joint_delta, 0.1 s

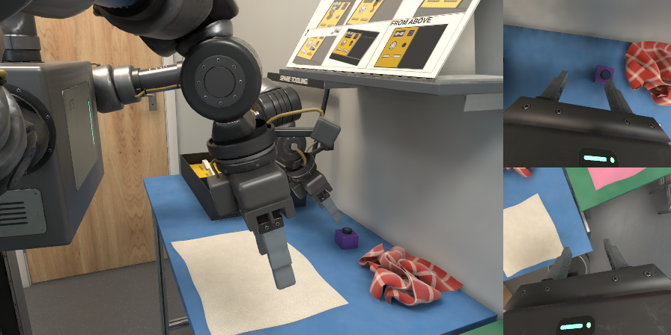R joints 148 61 -125 140 -77 15 -16, 397 -379 212, 26 0 -97, 0 -100 0, 60. L joints 102 -1 -113 82 -66 -19 -5, 654 16 77, 57 2 -82, 2 -100 -1, 70. Torso joints 645. Base. Camera 288 -730 434, 22 93 -30, 97 -23 1

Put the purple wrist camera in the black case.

R500500500501500501501500 L481447488392532523450500 B500500500
